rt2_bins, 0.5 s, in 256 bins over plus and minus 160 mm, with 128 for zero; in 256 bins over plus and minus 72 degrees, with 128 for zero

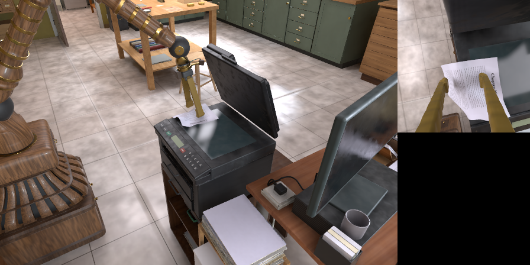R 872 -405 856, 16 -9 -98, -6 -99 8, 105. Camera 311 -1480 1585, 38 71 -59, 87 -49 -3

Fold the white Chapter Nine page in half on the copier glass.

0 126 129 128 128 134 134 66
